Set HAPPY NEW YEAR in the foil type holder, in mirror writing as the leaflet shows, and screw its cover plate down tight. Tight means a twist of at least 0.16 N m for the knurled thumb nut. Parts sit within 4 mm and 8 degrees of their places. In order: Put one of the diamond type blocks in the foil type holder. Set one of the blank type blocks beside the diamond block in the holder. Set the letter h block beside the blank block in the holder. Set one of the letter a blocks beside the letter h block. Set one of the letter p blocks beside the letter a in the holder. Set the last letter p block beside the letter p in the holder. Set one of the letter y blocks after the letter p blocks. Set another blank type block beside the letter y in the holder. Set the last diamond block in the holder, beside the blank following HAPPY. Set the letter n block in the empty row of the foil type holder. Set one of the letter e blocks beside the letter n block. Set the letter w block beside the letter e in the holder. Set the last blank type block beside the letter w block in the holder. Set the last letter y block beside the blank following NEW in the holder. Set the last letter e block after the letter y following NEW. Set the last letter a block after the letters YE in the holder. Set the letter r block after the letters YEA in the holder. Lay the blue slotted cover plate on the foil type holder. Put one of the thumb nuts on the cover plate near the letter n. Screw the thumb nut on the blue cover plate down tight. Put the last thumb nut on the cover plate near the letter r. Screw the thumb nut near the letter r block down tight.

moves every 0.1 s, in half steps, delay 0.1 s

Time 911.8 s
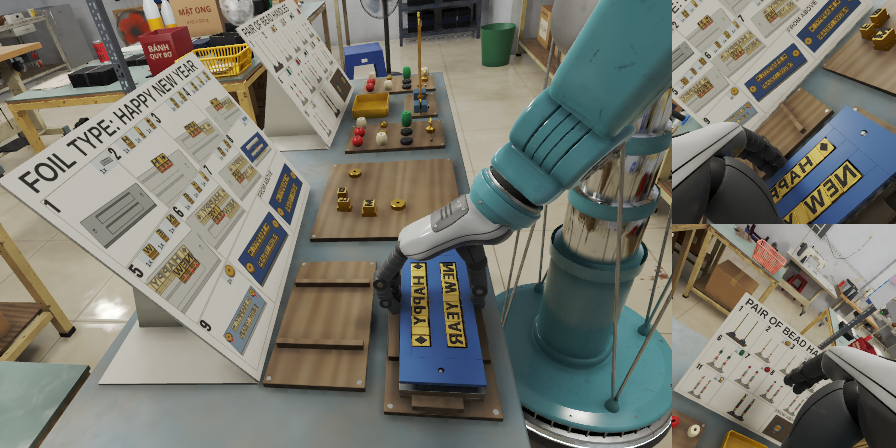C535 R521517487500600500407500537096t515488623i521606624m504606625e588517508 L521590335500600498599499488076t515499625i521409625m504408625e559477303

L500504500
hold
L498502499
hold
hold
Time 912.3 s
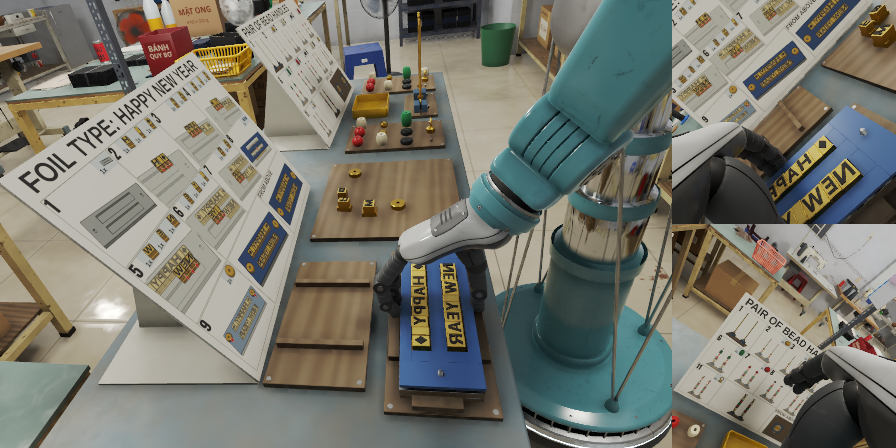C535 R521517487500600500407500537096t515488623i521606624m504606625e588517508 L521591335500600498599499488076t515499625i521409625m504408625e559478303

hold
hold
L500500500
L500502500
hold
L500502500
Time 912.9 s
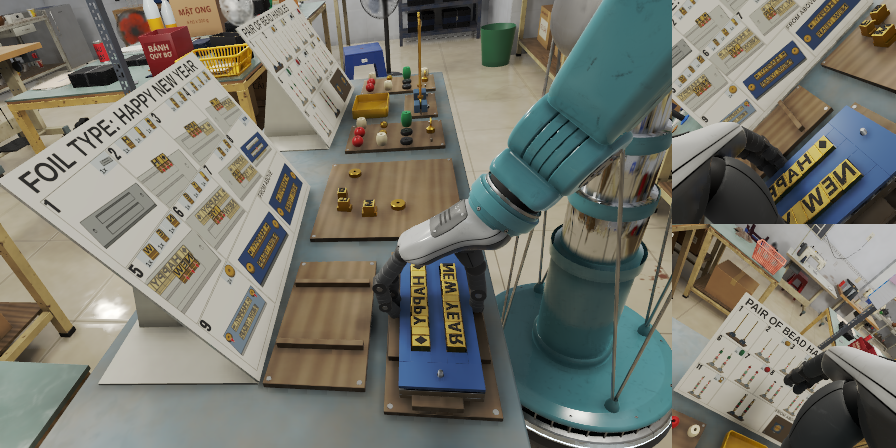C535 R521517487500600500407500537096t515488623i521606624m504606625e588517508 L520591335500600498599499488076t515499625i521409625m504408625e559478304

L500502500
hold
Lt501488501i499508501
hold
hold
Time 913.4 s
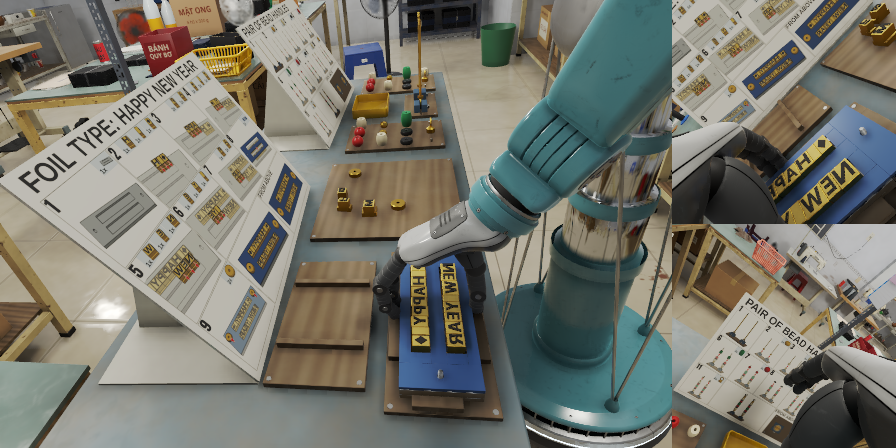C535 R521517487500600500407500537096t515488623i521606624m504606625e588517508 L520591335500600498599499488076t515499625i521409626m504408625e559479304

hold
L500502500t501494500i500504500m500502500
Lt500500499i501500500m501500500
Lt500501500i500499500m500499500
Lt500501501i500498500m500498500
Lt500501501i500497500m500497500
Lt500502500i500497500m500496500
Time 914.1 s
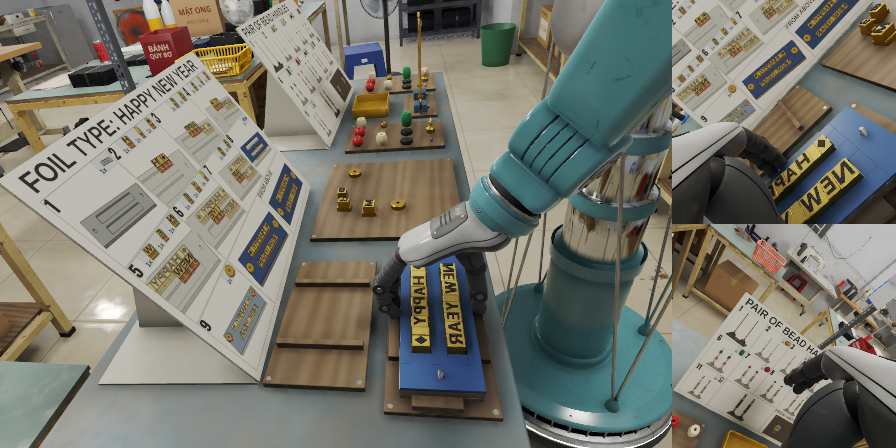C535 R521517487500600500407500537096t515488623i521606624m504606625e588517508 L520591335500600498599500488080t515502625i521407626m504408625e559479304

Lt500502500m500495500
Lt500501500
Lt500499500
Lt500498500m500498501
L500498500m500498501
L500496500
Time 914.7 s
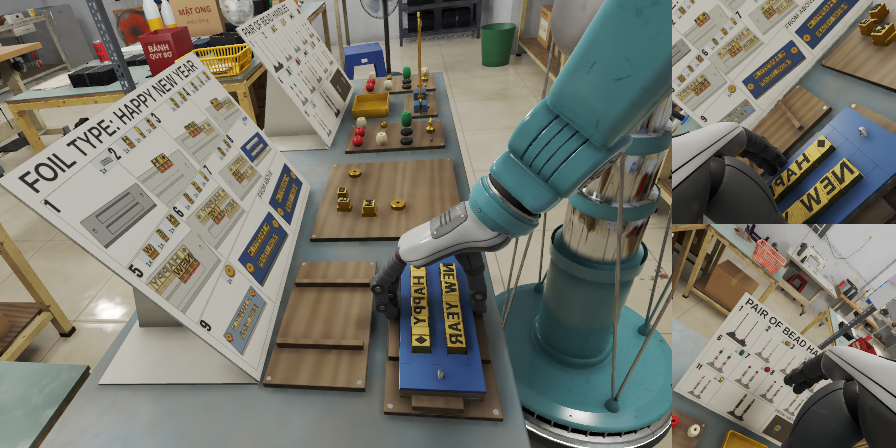C535 R521517487500600500407500537096t515488623i521606624m504606625e588517508 L520591335500600498599500488084t515502625i521404626m504402626e559479304

L500490500i500498500m500499500
L502484501503500500500t500502500m500499500
L500480503t500503500i500498500
L500478503t500503499m500499499
L499478504i500499499
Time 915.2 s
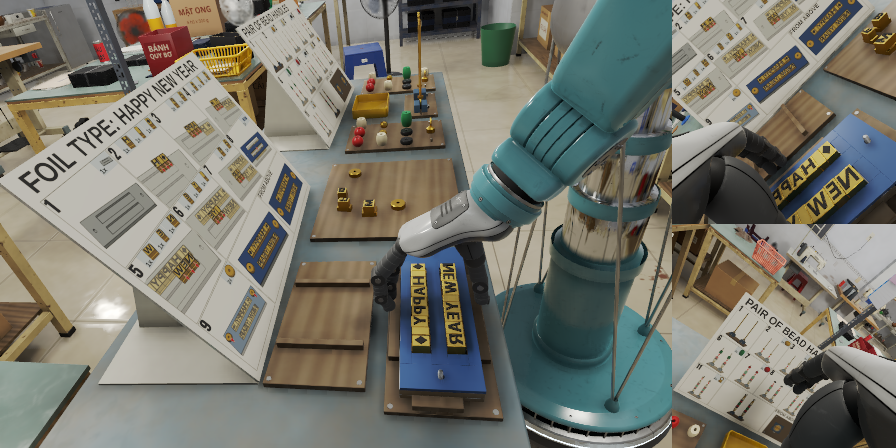C535 R521517487500600500407500537096t515488623i521606624m504606625e588517508 L521587335500600499599499488088t515504625i521402626m504401626e559475303

L500480503502500501500i500499500
L500484503t500501500
L500490503
hold
hold
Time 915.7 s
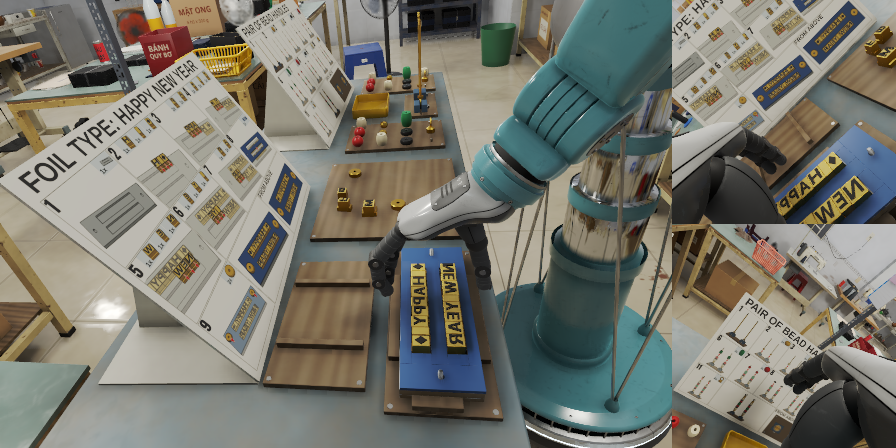C535 R521517487500600500407500537096t515488623i521606624m504606625e588517508 L521584336500600500599500488090t515505625i521401626m504400625e559472302

L500500500
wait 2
Lm500501500
Lt500502499i498498499m500512500
Lt500504499i496496499m500540485
Lt500506499i495494499m502552461
Lt500505499m502538454
Lm502515466
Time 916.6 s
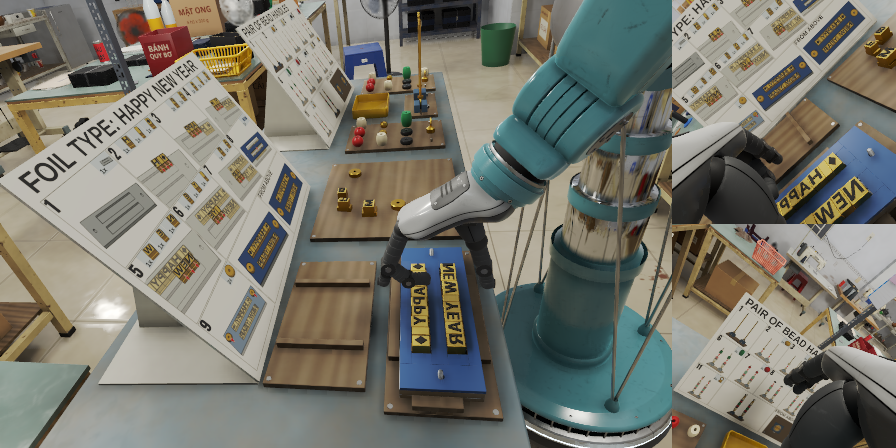C535 R521517487500600500407500537096t515488623i521606624m504606625e588517508 L521584336500600500599500488072t515511623i516395624m506454589e559472302

hold
hold
hold
L499500504t500495501i499506501
L499500512t500489501i499512501
L498500519t500488501i500512500
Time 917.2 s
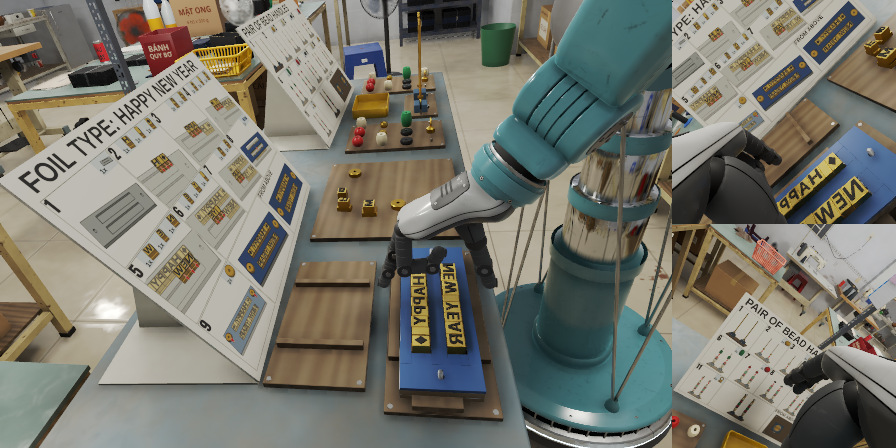C535 R521517487500600500407500537096t515488623i521606624m504606625e588517508 L521584337500600500599500488066t515509624i515401626m506456574e559472302

L498500526t500489499i500507498
L496500535t500490494i500508490
L495502544t500488486i501511482
L494502551t501489484i501510485
L494502558t501491488i501509492
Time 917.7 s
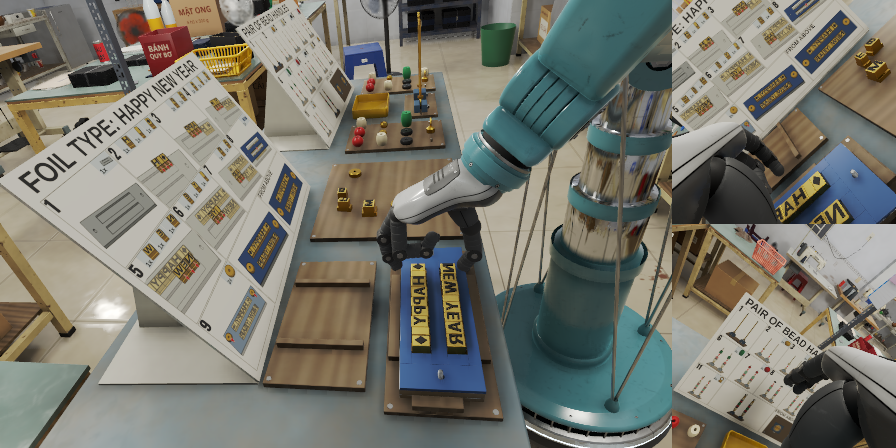C535 R521517487500600500407500537096t515488623i521606624m504606625e588517508 L520584344500600500599500488038t515490618i515419616m506456574e558476303

L494502561500502500500i500503498
L496500562500506500500i501504499
L498498563500514500500t500497500i500501500
L496498562500520500500t500498499i500503499m500500499e485524516
L495500564500524500500t500499500i500502500m500500499
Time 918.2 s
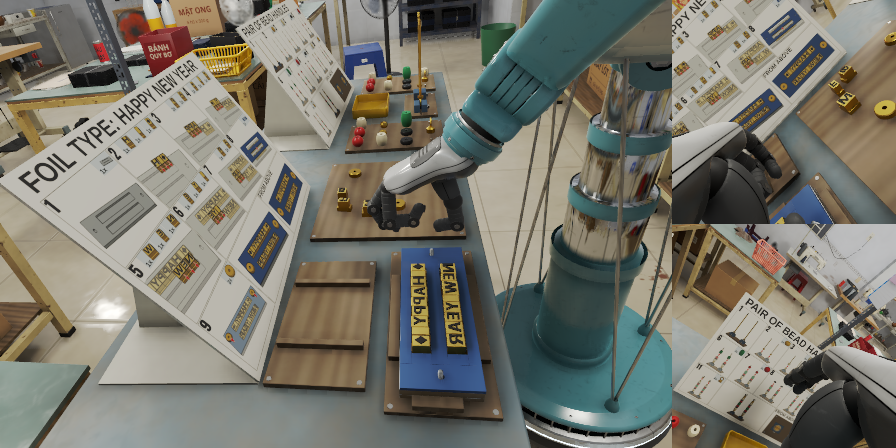C535 R521517487500600500407500537096t515488623i521606624m504606625e588517508 L519584360500600500599500483025t516481607i517427607m506456574e556484306

L494500565501524498500m500501500
L497502565501524498500t500497499i500504499m500500499
L497502565502524501500t500499500i500500501m500500501
L498506563502522501500t500498500i500499500
L496508559500522500500m500500501
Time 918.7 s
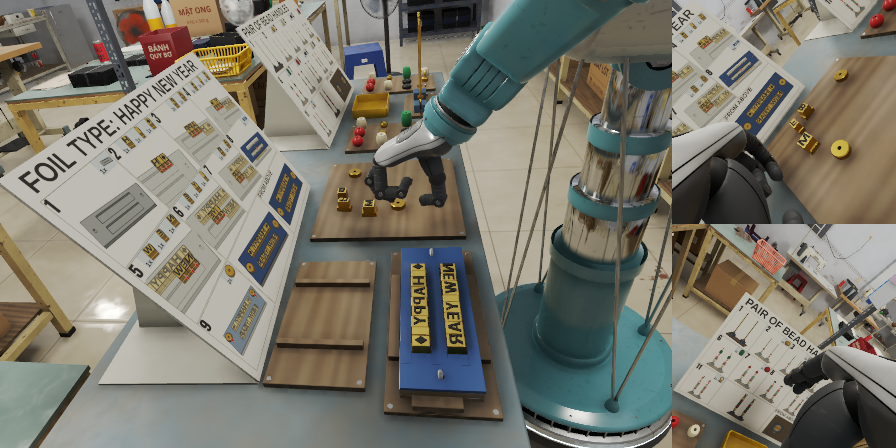C535 R521517487500600500407500537096t515488623i521606624m504606625e588517508 L518584377500600500592500462020t516478606i517430607m506457573e552491311

L498510553500520500500i500499500
L498510549500518500500
L497508540500516500500
L496504532500512500500
L497502520500508500500
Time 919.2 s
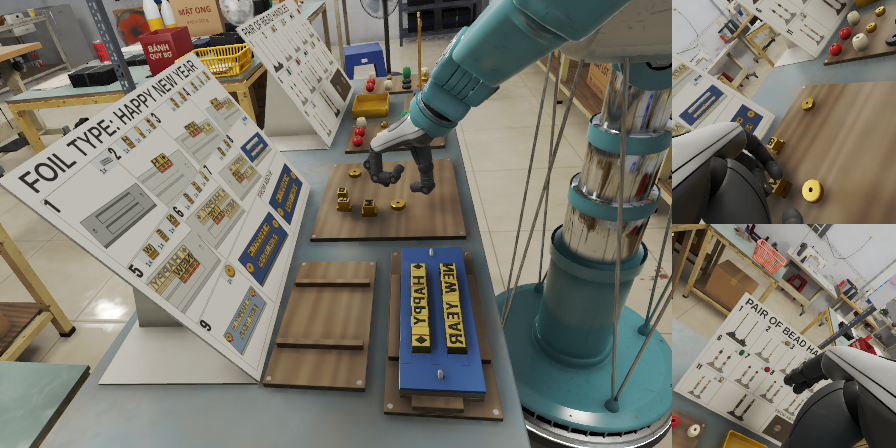C535 R521517487500600500407500537096t515488623i521606624m504606625e588517508 L517587391500600500584500446020t516477606i517428608m506457574e549498318

L500502513
L499502504500502500500
L499500502
hold
hold
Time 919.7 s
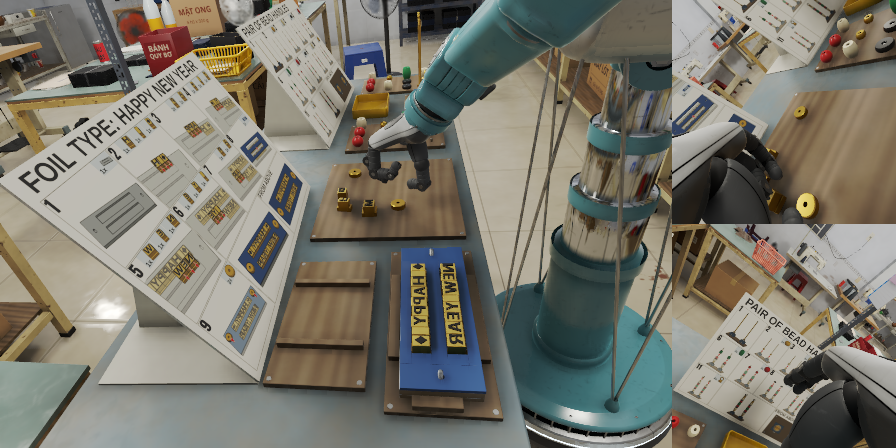C535 R521517487500600500407500537096t515488623i521606624m504606625e588517508 L516587394500600500582500443020t516477606i517428608m506457574e548499320

L500502500
L500506500
L500510500
L500514500
L500520500
L500522500
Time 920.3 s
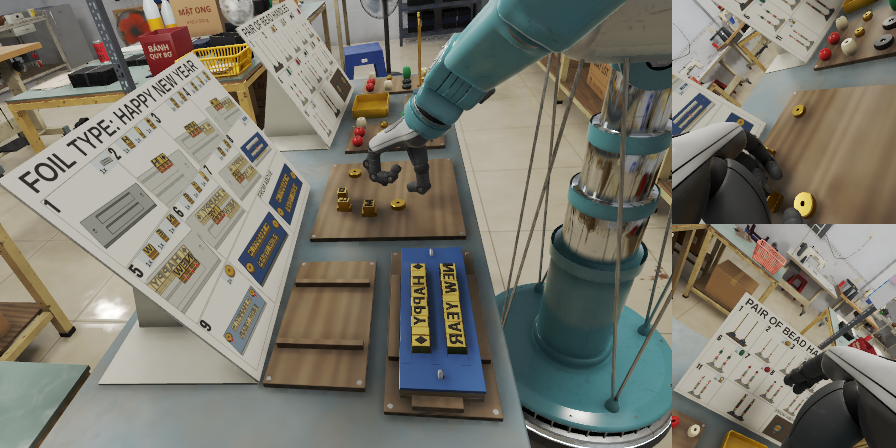C535 R521517487500600500407500537096t515488623i521606624m504606625e588517508 L516590394500600500582500443020t516477606i517428608m506457574e548501321

L498524499e496508509
L499522502
L499518502
L500514500
L500510500
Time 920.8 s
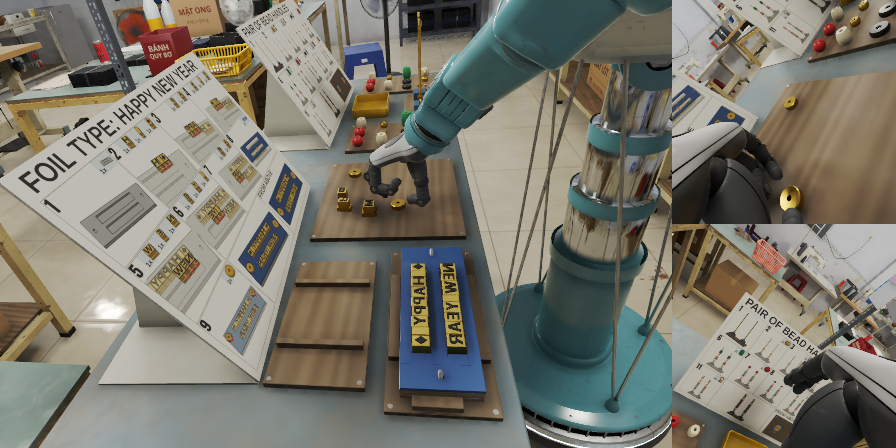C535 R521517487500600500407500537096t515488623i521606624m504606625e588517508 L516595395500600500582500443020t516477606i517428608m506457574e548503323

L500506500
L500504500
hold
hold
hold
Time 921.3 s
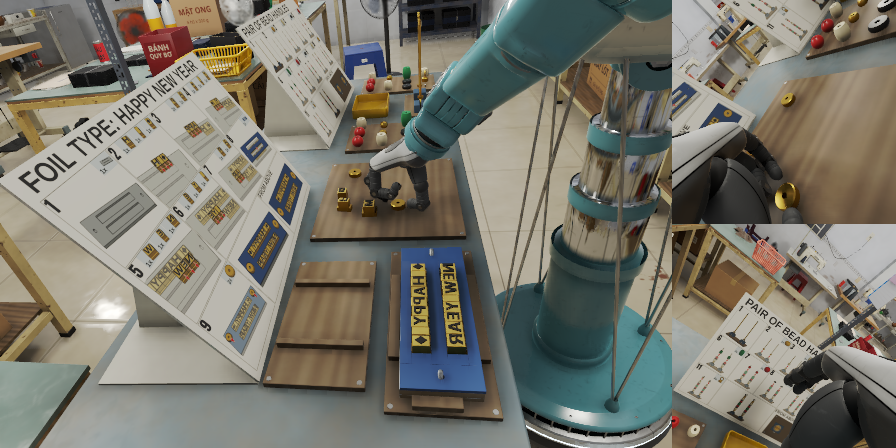C535 R521517487500600500407500537096t515488623i521606624m504606625e588517508 L516596395500600500582500443020t516477606i517428608m506457574e548504323

hold
L500502500
hold
L500502500
L500502500
L500504500
hold
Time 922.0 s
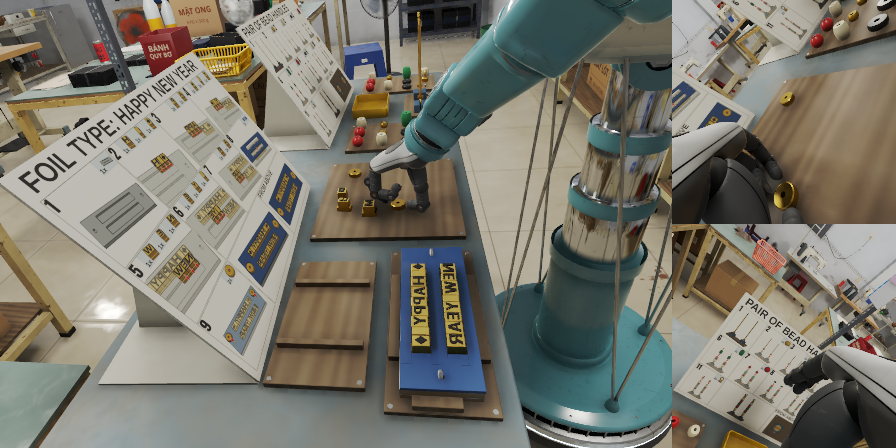C535 R521517487500600500407500537096t515488623i521606624m504606625e588517508 L516597395500600500582500443020t516477606i517428608m506457574e548505324

L500502500
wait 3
L500502500
L501502498
L501502498
L501504498
Lt501495500i500505500
L501502498
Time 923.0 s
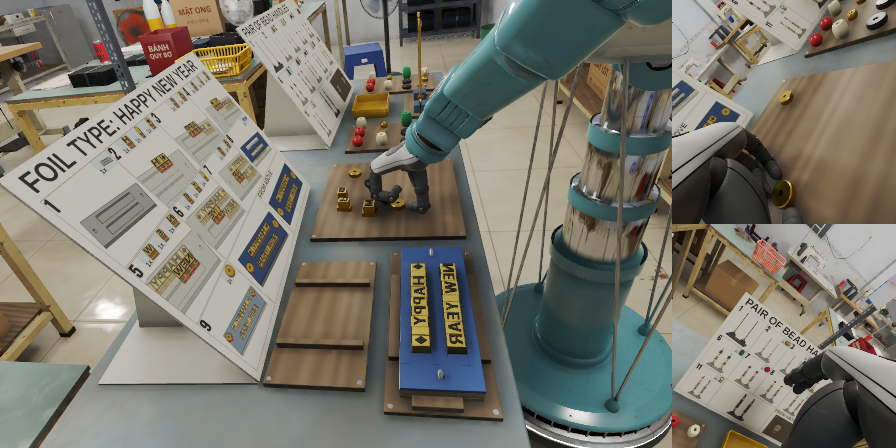C535 R521517487500600500407500537096t515488623i521606624m504606625e588517508 L516598395500600500582500443020t516477606i517428607m506457574e548505324

hold
Li500504501
Li500504501
Lt500499500i500505500
Lt500497500i500505500
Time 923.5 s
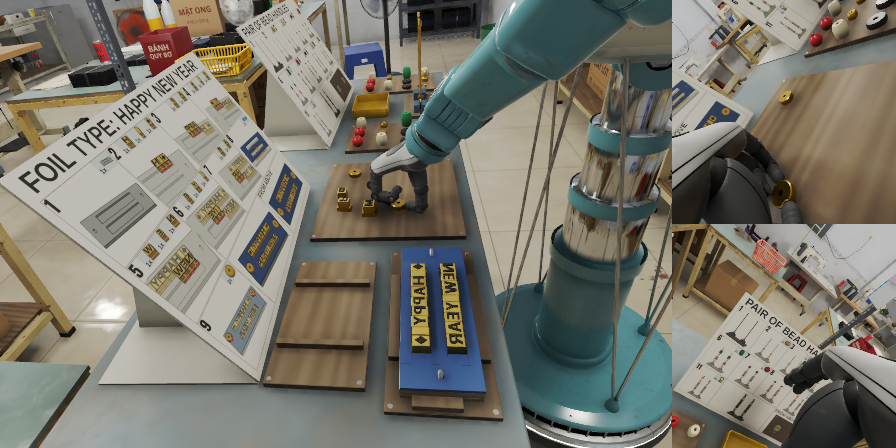C535 R521517487500600500407500537096t515488623i521606624m504606625e588517508 L516598394500600500582500443012t517472606i517435608m506457574e548505324

Lt500501500i500501500
Lt500498499i500502499m500500498
Lm500500497
Lt501496499i501503499m500500497
Li501504499m500500497
Lt500497499m500500497
Li500504499m500500497
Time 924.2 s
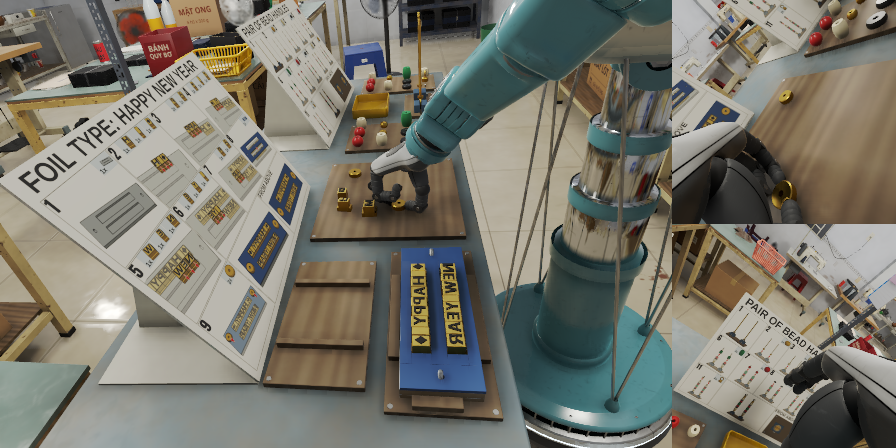C535 R521517487500600500407500537096t515488623i521606624m504606625e588517508 L516598394500600500582500443010t518471606i518437607m506457570e548505324

Lm500500497
hold
Lm500500497
hold
hold
Lt500499499i500502499
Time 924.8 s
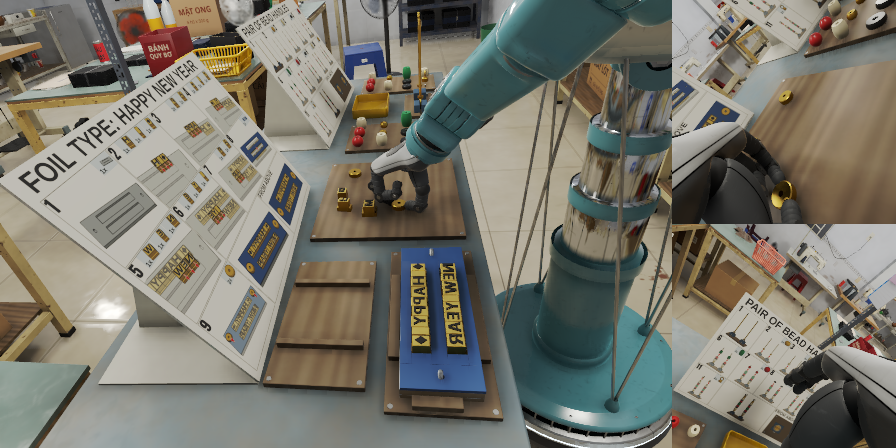C535 R521517487500600500407500537096t515488623i521606624m504606625e588517508 L516598394500600500582500443010t518471606i518436607m506457565e548505324

Lt500501500i500501500m500500501
Li500499500
Lt500502500i500498500
Lt500503500i500497500
Lt499503500i499497500
Lt499503500i499497500
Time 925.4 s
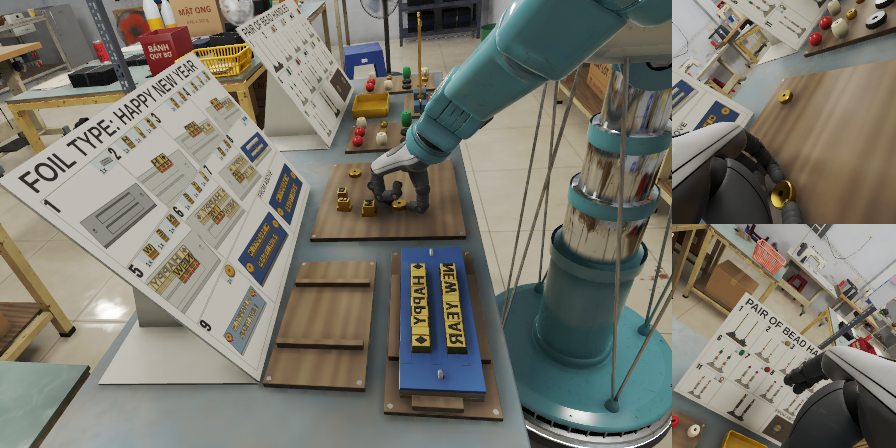C535 R521517487500600500407500537096t515488623i521606624m504606625e588517508 L516598394500600500582500443014t517474606i517434607m506457566e548505324

Li499497501
L498500499
L497500498
Lt500496500i500504501m500500508
L497502498t501495500
L500502497i501505500
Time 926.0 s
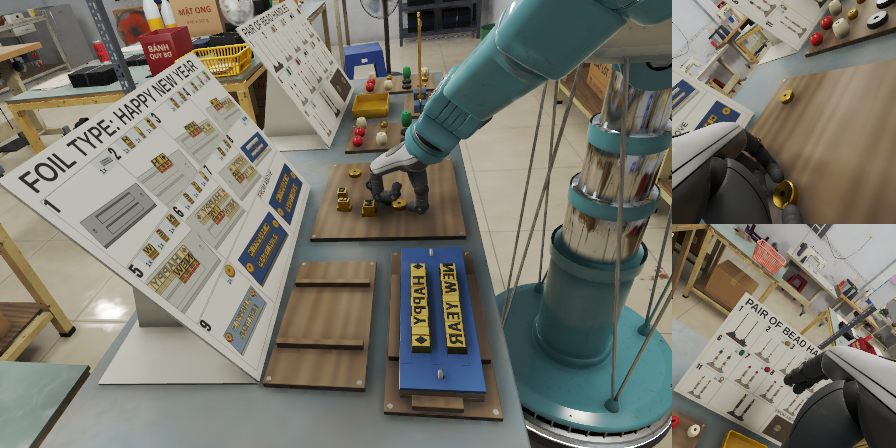C535 R521517487500600500407500537096t515488623i521606624m504606625e588517508 L516598394500600500582500443014t517474606i517434608m506457570e548505324

Li500505500
Lt500501500i500501500
Lt500499499i501503499m500500497
hold
Lt500496499i500504499m500500497
Lm500500497
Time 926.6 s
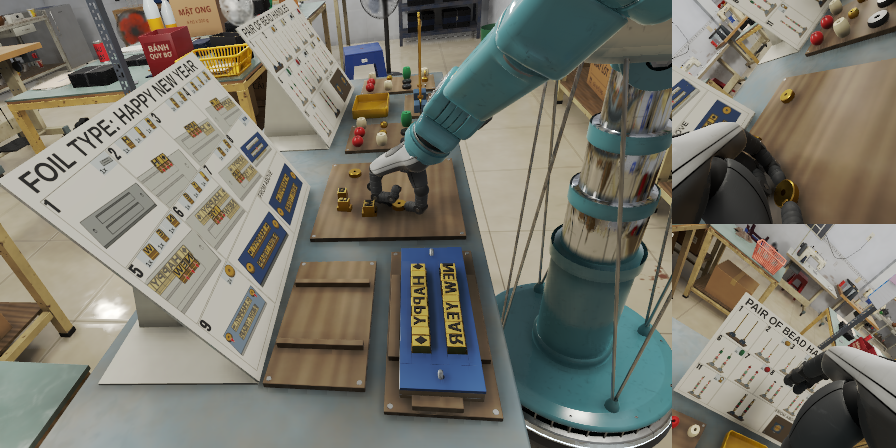C535 R521517487500600500407500537096t515488623i521606624m504606625e588517508 L516598394500600500582500443011t518472606i518437607m506457571e548505323

L500502500i500504499m500500497
Lm500500497
Lm500500497
hold
hold
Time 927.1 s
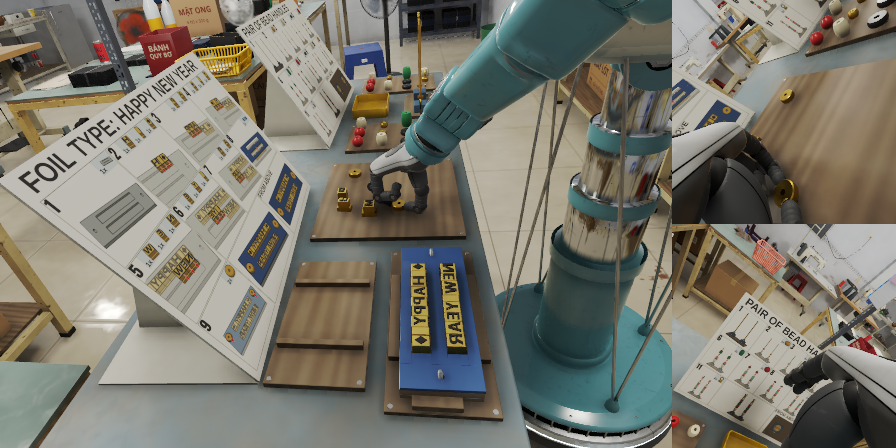C535 R521517487500600500407500537096t515488623i521606624m504606625e588517508 L516598394500600500582500443010t517471607i518437607m506457566e548505323

L500502500m500499498
hold
L499500502
L499496502
L499494502
L497492500
L498490499
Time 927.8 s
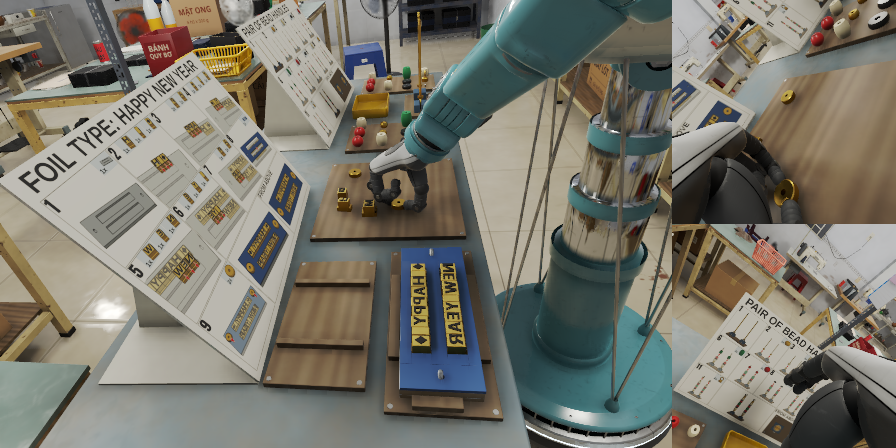C535 R521517487500600500407500537096t515488623i521606624m504606625e588517508 L516597394500600500582500443010t517471607i518437608m506456564e548505323

L501490498
L505492496
L509494492
L511496486
L510498480
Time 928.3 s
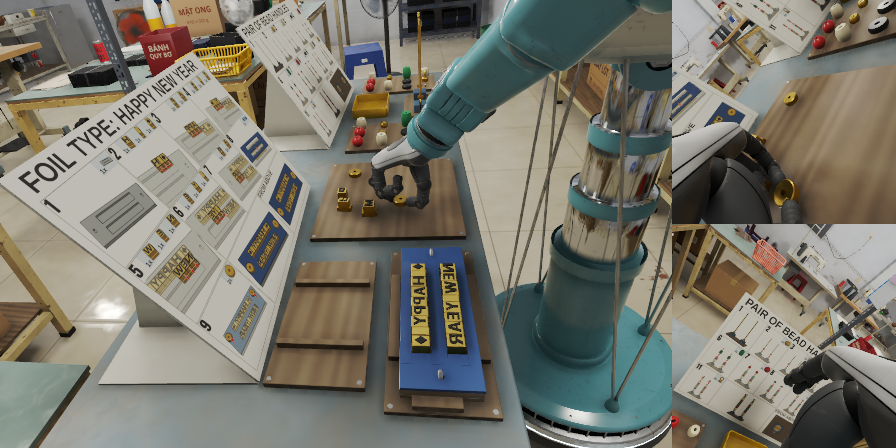C535 R521517487500600500407500537096t515488623i521606624m504606625e588517508 L517595392500600500582500443010t517471607i518437608m506456564e549503322

L510498480
L512498481
L512498481
L512500481
L510498480
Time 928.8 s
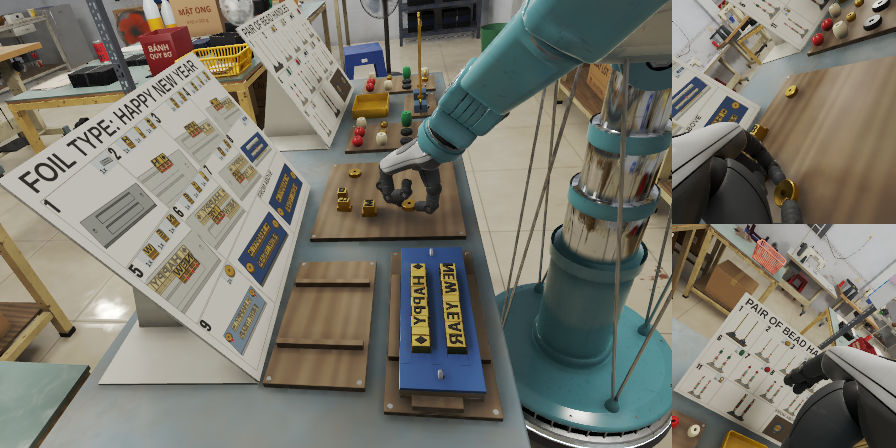C535 R521517487500600500407500537096t515488623i521606624m504606625e588517508 L520594387500600500582500443010t517471607i518437608m506456564e551500317

L509494482
L506494482500498500500
L504496481500494500500
L506496482500492500500
L508496483500492500500
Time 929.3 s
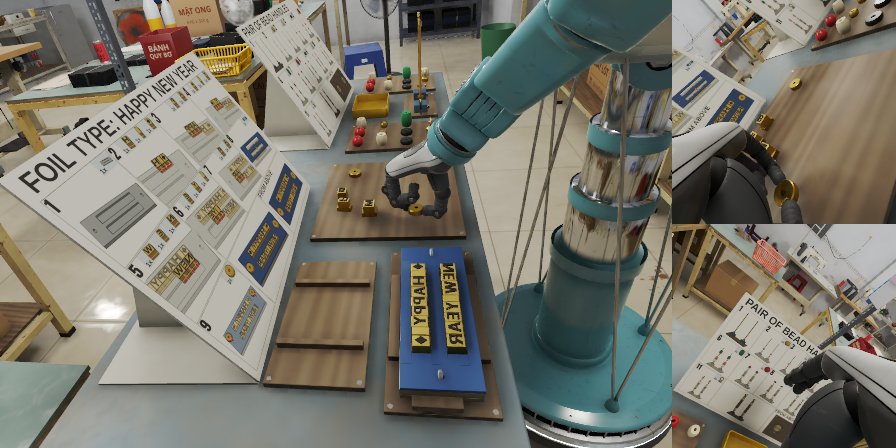C535 R521517487500600500407500537096t515488623i521606624m504606625e588517508 L522593382500600500584500446010t517471607i518437608m506456564e553497314

L506494482500490500500
L503494482500490500500
L502496484500488500500
L502498484500488500500
L504498485500488500500
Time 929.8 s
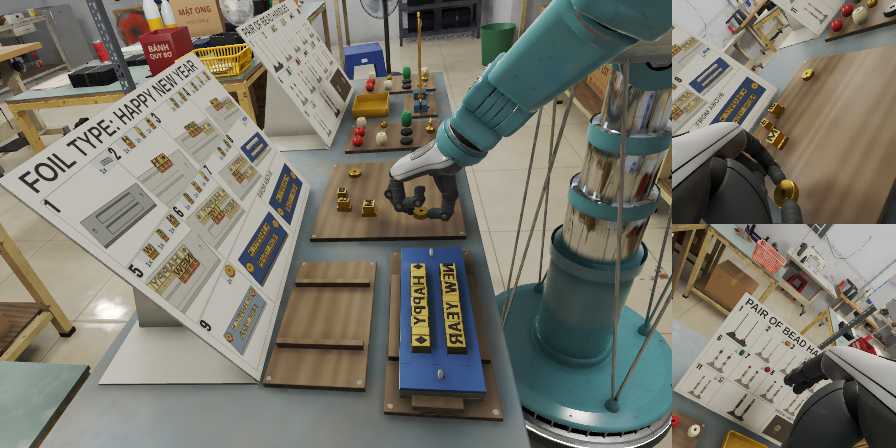C535 R521517487500600500407500537096t515488623i521606624m504606625e588517508 L523592378500600500588500453010t517471607i518437608m506456564e555496312

L504496485500488500500
L502496487500488500500
L502498487500488500500
L501498486500488500500
L501498486500488500500
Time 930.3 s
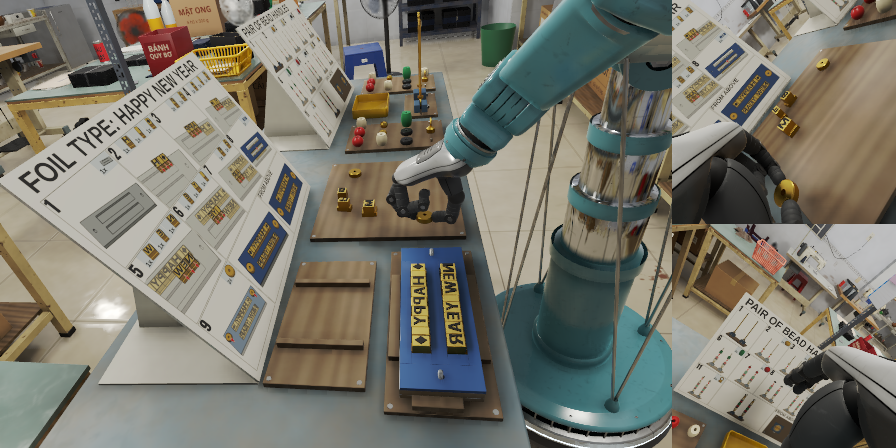C535 R521517487500600500407500537096t515488623i521606624m504606625e588517508 L524591374500600500593500464010t517471607i518437608m506456564e556494311

L499498484500488500500
L499498484500486500500
L499498484500486500500
L500500483500488500500
L502500481500488500500
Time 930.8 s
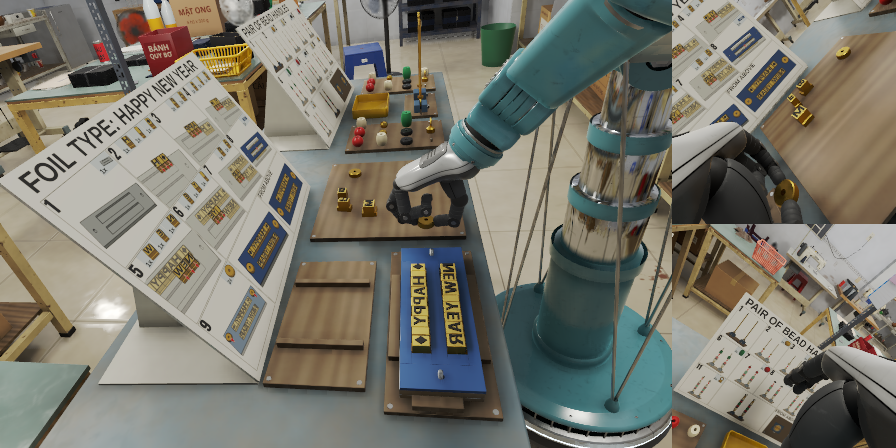C535 R521517487500600500407500537096t515488623i521606624m504606625e588517508 L524591370500600500597500475010t517471607i518437608m506456564e557494310

L502500481500486500500
L500500480500488500500
L498498479500488500500
L500498477499490502500
L501500478500494500500
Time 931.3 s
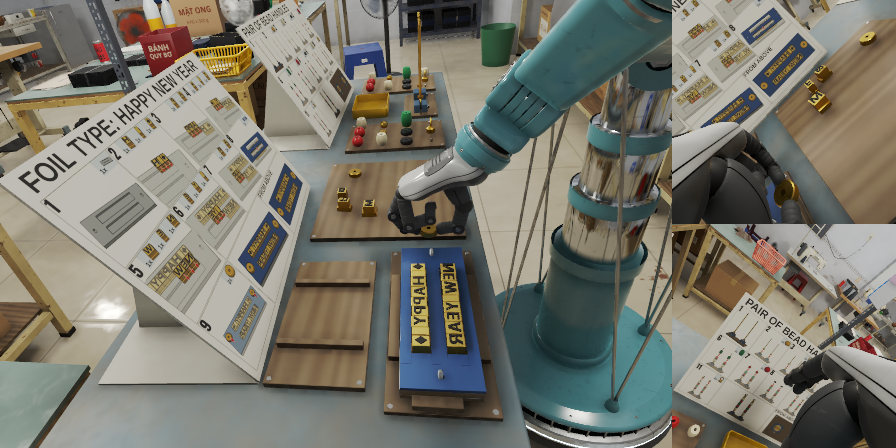C535 R521517487500600500407500537096t515488623i521606624m504606625e588517508 L524590364500600501599500486010t517471607i518437608m506456564e558492309

L500502477500496500500
L498502476
L497500478
L498500483
L498502489
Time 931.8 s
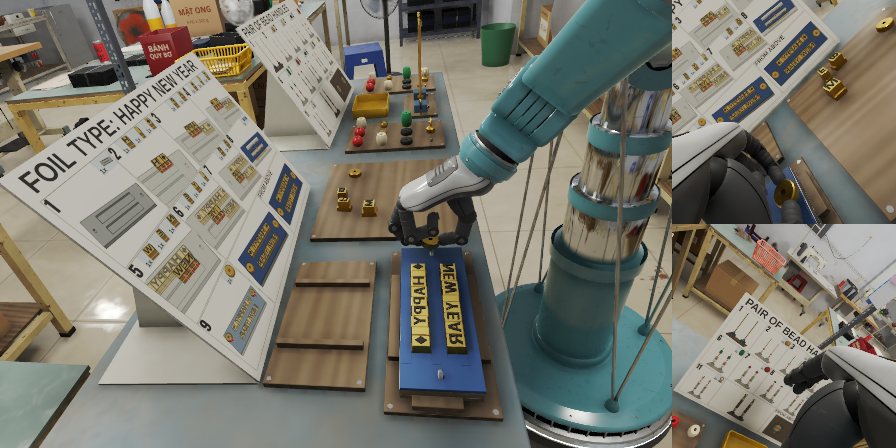C535 R521517487500600500407500537096t515488623i521606624m504606625e588517508 L523591358500600500599500488010t517471607i518437608m506456564e559489307

hold
L500502497
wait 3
L501500498
hold
L501502498
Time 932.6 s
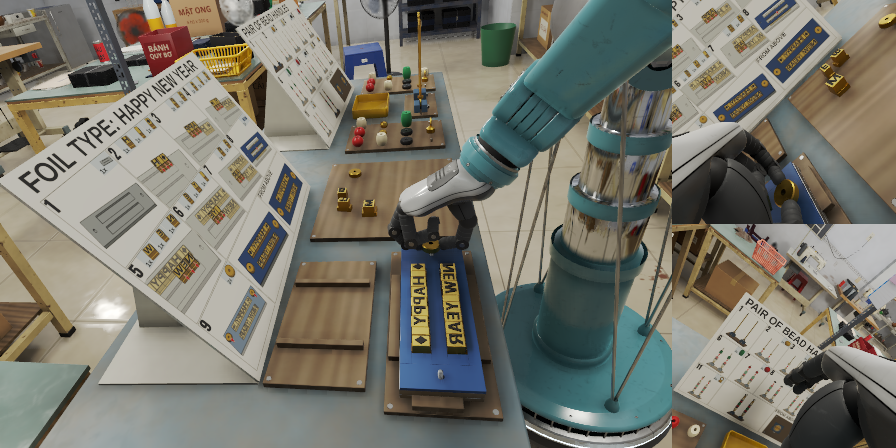C535 R521517487500600500407500537096t515488623i521606624m504606625e588517508 L523591357500600500599500488010t517471607i518437608m506456564e559489307

L501502498
L501502498
hold
hold
hold
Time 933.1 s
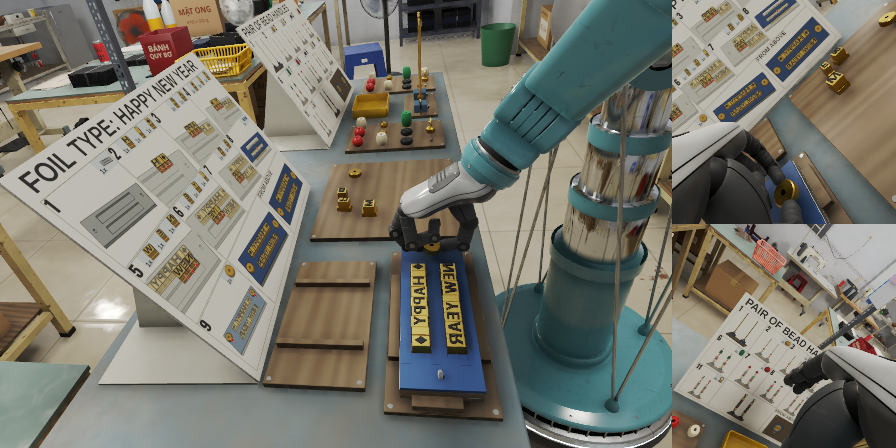C535 R521517487500600500407500537096t515488623i521606624m504606625e588517508 L523592357500600500599500488010t517471607i518437608m506456564e559489307

L502500501
hold
L500502503
L500502503
hold
hold
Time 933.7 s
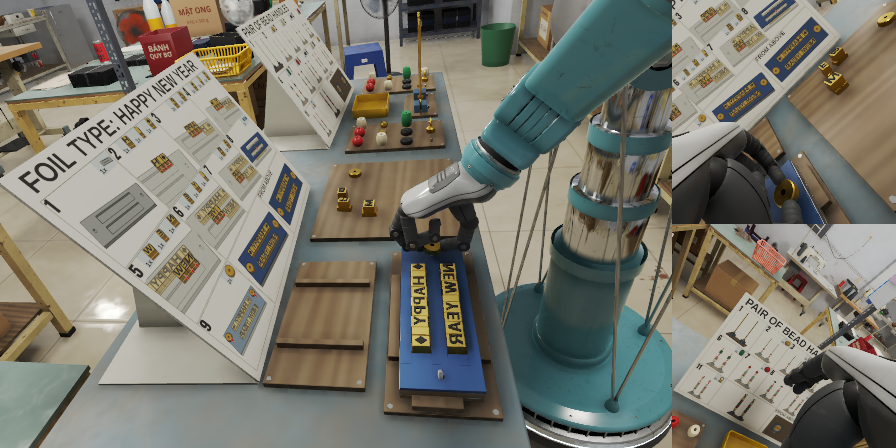C535 R521517487500600500407500537096t515488623i521606624m504606625e588517508 L524592357500600500599500488010t517471607i518437608m506456564e559489307

L500502500
hold
L502502501
L502502501
hold
hold
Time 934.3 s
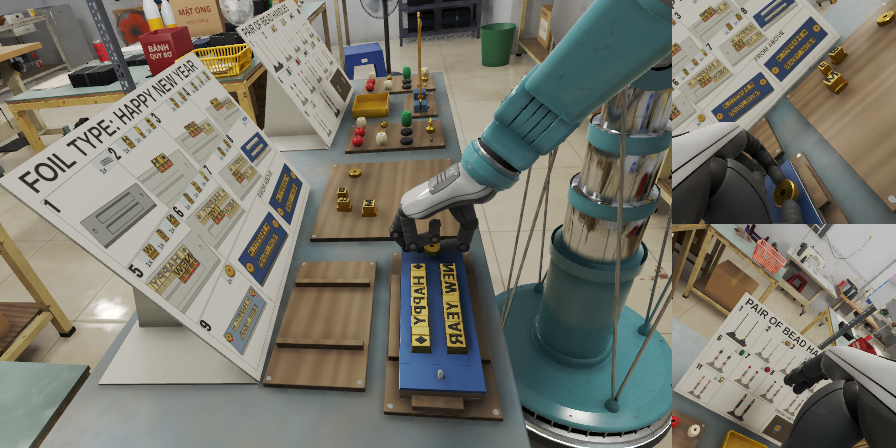C535 R521517487500600500407500537096t515488623i521606624m504606625e588517508 L524592357500600500599500488010t517471607i518436608m506456564e559490307

hold
L500500500
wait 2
L498500499
L498502499
L500502500
hold
